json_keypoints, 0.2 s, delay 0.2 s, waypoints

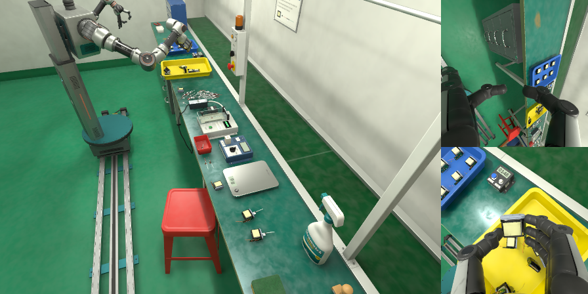R 674 -383 913, 52 18 -84, 34 -94 0, 35, tips 0 -27 144, 23 25 146, 0 26 146, -23 25 146. L 566 359 972, 46 -34 -82, 66 -49 57, 24, tips 0 22 129, 23 -98 134, 0 -20 130, -23 -102 130. Base. Camera -409 -2045 1639, 49 56 -67, 76 -65 0
{"right": {"points": [611.9, -404.7, 1013.1, 664.4, -356.7, 912.6, 683.1, -408.5, 912.8], "thumb": [0.0, -27.2, 144.5], "index": [23.0, 25.1, 146.0], "middle": [0.0, 25.6, 146.0], "ring": [-23.0, 25.2, 146.0]}, "left": {"points": [511.3, 400.1, 1070.0, 580.7, 348.1, 984.3, 551.8, 369.6, 959.1], "thumb": [0.0, 21.8, 129.1], "index": [23.0, -97.6, 133.6], "middle": [0.0, -19.9, 130.5], "ring": [-23.0, -101.7, 130.1]}, "base": [0.0, 0.0, 0.000]}

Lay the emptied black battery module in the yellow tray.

{"right": {"points": [622.9, -411.2, 1001.9, 677.9, -370.2, 901.4, 691.6, -408.2, 901.5], "thumb": [0.0, 2.6, 133.0], "index": [23.0, 7.6, 140.2], "middle": [0.0, 5.4, 139.1], "ring": [-23.0, 8.6, 141.0]}, "left": {"points": [511.5, 401.2, 1070.3, 580.6, 349.4, 984.3, 552.4, 370.4, 959.7], "thumb": [0.0, 21.5, 130.0], "index": [23.0, -102.1, 128.8], "middle": [0.0, -19.3, 130.5], "ring": [-23.0, -102.3, 129.6]}, "base": [0.2, 0.4, 0.000]}
